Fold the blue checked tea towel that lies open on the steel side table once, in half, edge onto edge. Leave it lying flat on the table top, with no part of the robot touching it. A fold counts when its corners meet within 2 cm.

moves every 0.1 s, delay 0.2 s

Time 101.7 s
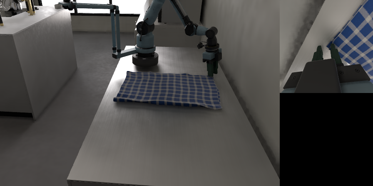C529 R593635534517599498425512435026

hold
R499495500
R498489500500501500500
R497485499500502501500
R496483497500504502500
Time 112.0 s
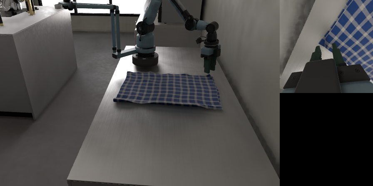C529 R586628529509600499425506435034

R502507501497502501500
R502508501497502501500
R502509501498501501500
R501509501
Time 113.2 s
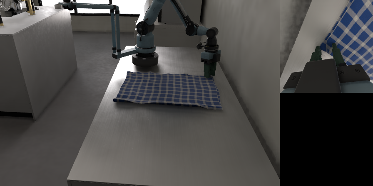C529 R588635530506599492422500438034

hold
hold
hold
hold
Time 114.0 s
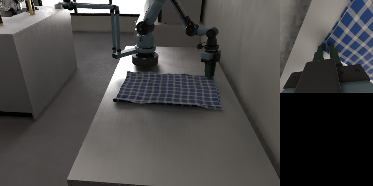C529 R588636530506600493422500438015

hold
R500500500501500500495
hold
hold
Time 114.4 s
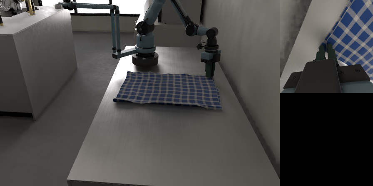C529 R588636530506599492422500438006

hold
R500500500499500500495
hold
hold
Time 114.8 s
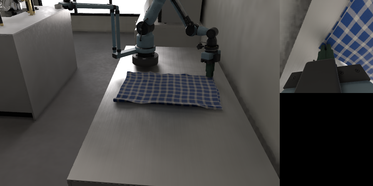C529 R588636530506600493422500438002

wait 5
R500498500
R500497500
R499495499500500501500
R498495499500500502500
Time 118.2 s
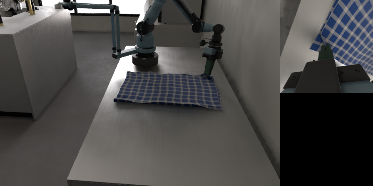C529 R583630526486598483423478440002

R505503505501499495500
R505504504502499495500
R505504503502500495500
R506505503501500495500
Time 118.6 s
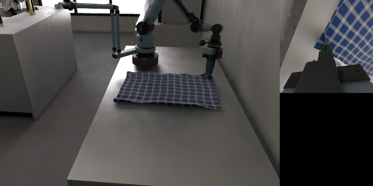C529 R585631528492599485422485439002

R506504504500500496500
R506504504501500496500
R505503503501500496500
R504503503501500497500
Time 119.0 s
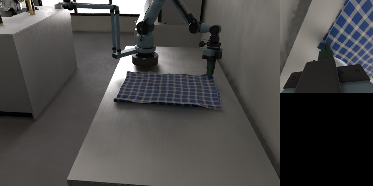C529 R588633529499599486422491439002

R503503502500499498500
R503502501500500498540
R501501501500500499540
R500500501500500500540
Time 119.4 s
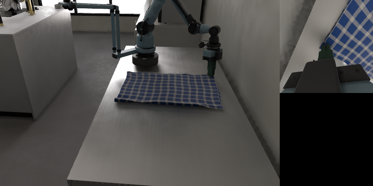C529 R589634531503599487422495438002

R500500500500500500540
R500500500500500500534
hold
R500500500
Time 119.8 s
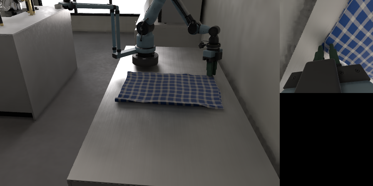C529 R590634531504599487422495438027

hold
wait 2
R500500501501500500492
R501500501501500500485
R502500502501500500500
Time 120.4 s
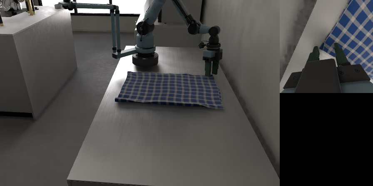C529 R590634531504599487422495438046

R503500503502500500478
R504501503503500499500
R505501503503500499500
R505500503503500500500
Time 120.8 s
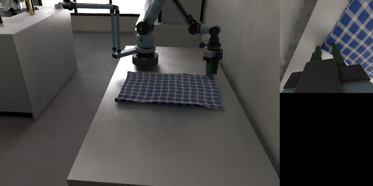C529 R590634532504599489422496438026

R504500502502500500500
R503500501502500500500
R502500501
R501499501
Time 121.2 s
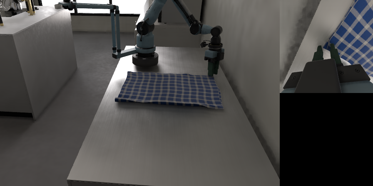C529 R592634533505600493422499438024

R501500502
R502500502501500500500
R503501502
R503501502501500500500
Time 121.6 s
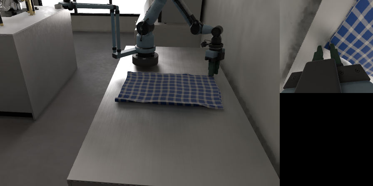C529 R593634533505600494422500438024

R503502503501500499500
R503503503
R502504502501500500500
R502504502
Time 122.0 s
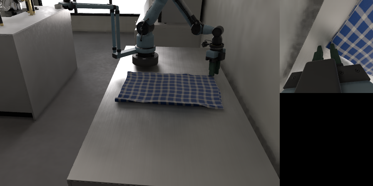C529 R594635534505600496422501438024

R501503501
R501503501
hold
hold
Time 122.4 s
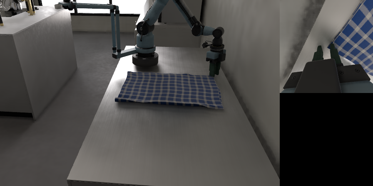C529 R595636535505600496422502438024

hold
R500501500
R500502500
R500502500
hold
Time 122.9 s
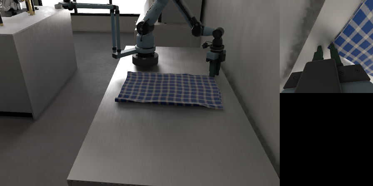C529 R595637535505600496422502438024

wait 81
R500500500
R500498500
R500495500
R499492500
R498490499
R498489499
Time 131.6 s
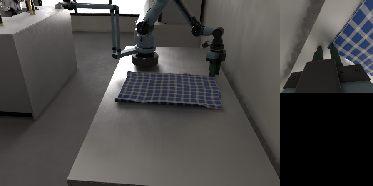C529 R595636535505600496422502438024

R498490499
R498492498
R498494498
R498496499
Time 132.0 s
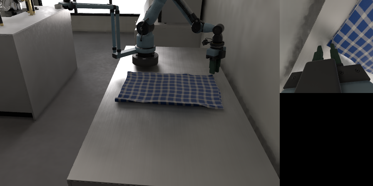C529 R594632535505600496422502438024

R499498500
hold
hold
R499500499500500500510
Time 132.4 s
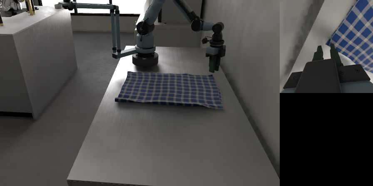C529 R593630534505600497422502438024

R498500498
R497500496499500501500
R496501495498500501500
R495502495497500501500
R495503496497500501500
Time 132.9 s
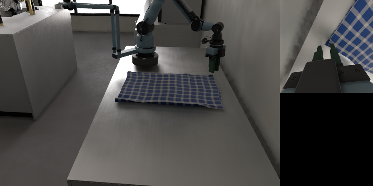C529 R593630534505600496422501438024

R497504498498500501500
R498506499498500501500
R499507500498500502500
R500507500
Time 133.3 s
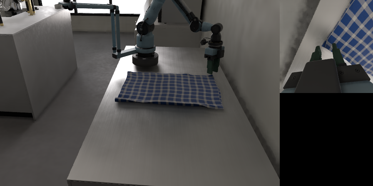C529 R591631532503600493422498438034

R500507500499500501500
R499507500
R500506500499500500500
R500504500
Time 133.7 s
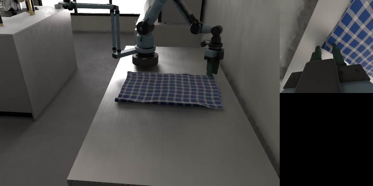C529 R591634532501600490422495438034

hold
R500501500
R500500500500500501494
hold
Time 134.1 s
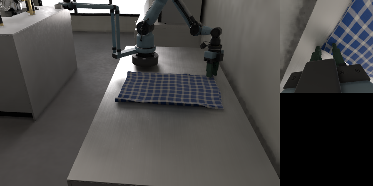C529 R591636532501599490422495438034

hold
R500500500500500500504
hold
hold
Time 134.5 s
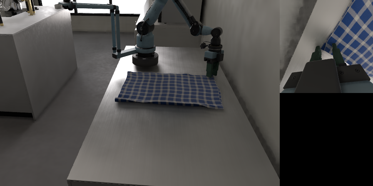C529 R591636532500599489422494438030

R500500500500500499494
hold
R500500499500500500500
R500500499500500501504
hold
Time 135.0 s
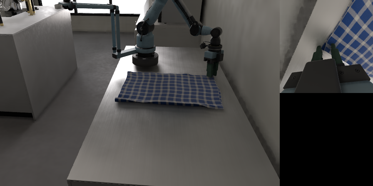C529 R591636532501599489422494438028

hold
R500500501500500499494
R500500500
R499500499500500500488
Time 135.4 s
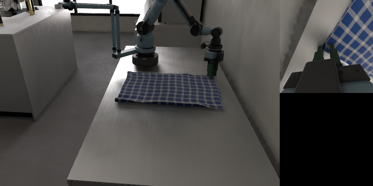C529 R591636532500599489422494438022

hold
R498499499500500500497
R498498499
R498498499
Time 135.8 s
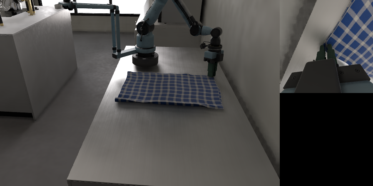C529 R590636532501599490422494438010

hold
hold
R500500500500500500495
hold
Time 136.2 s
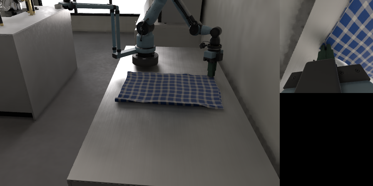C529 R590635531501599490422494438005

R500499500
hold
hold
hold
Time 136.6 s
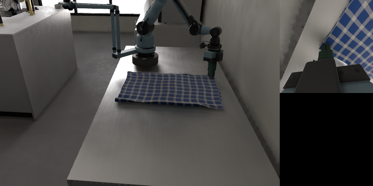C529 R590635531501599490422494438002

R499499500499500501500
R499498500
R499496499499500501500
R499495499499500501500
R499494498498500502500
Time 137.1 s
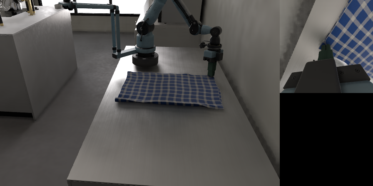C529 R590634531500599489422493438002

R498494498497500502500
R497495497497500502500
R497495498497500502500
R496496497497500503500
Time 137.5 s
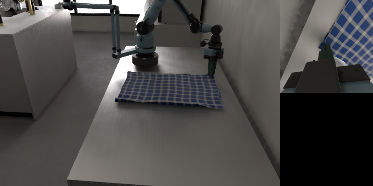C529 R589632530498599486422490438002

R495496496497501504500
R495497495497501504500
R495498496498500503500
R494499496498500503500
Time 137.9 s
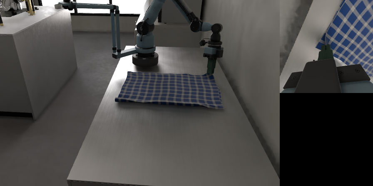C529 R587630529494598482422485439002

R494500496497500504500
R494501495497500504500
R494502495498500504500
R495502496498500503500
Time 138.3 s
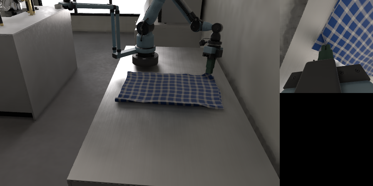C529 R585630527490597479423479440002

R497502497498500502500
R498502498
R498502499499500501500
hold
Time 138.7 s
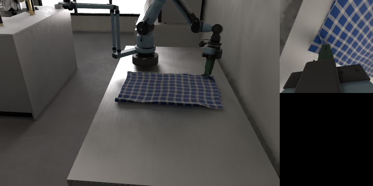C529 R583631526486596476424474441002

R499500500
hold
hold
hold
R501499500
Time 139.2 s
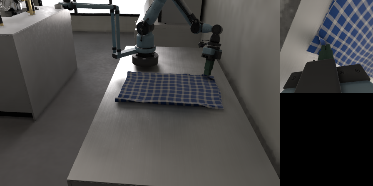C529 R582631525485596475424473441002

R502498501
R503498503500500499500
R503498503500500498500
R504498503500500497500
R506498504500500497500
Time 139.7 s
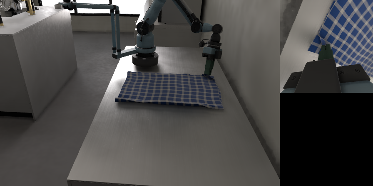C529 R583630526486596475424474441002

R506499505500500497500
R506500505
R506501505499499498500
R506501504499499497500
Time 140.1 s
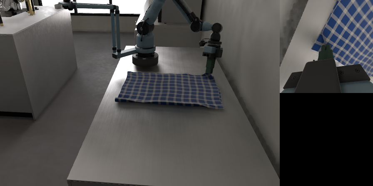C529 R585630528490596475423477441002

R505502504
R504503503500500498500
R503503502
R502502501500500499540
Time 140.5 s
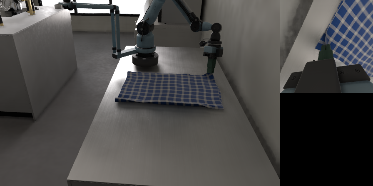C529 R588630530493596474423479440002

R501501501500500500540
R500501500500500500540
R500500500500500500540
R500500500500500500540
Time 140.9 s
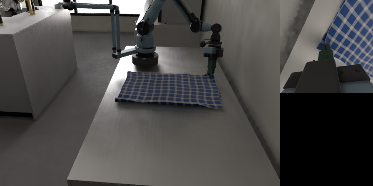C529 R588631530494597475422480440002

R500500500500500500540
R500500500500500500540
R500500500500500500530
hold
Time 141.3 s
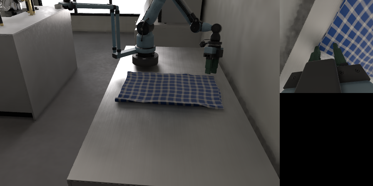C529 R588631530494597475422480440047

hold
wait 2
R499496500
R498492501501501499506
R497487501502502498500
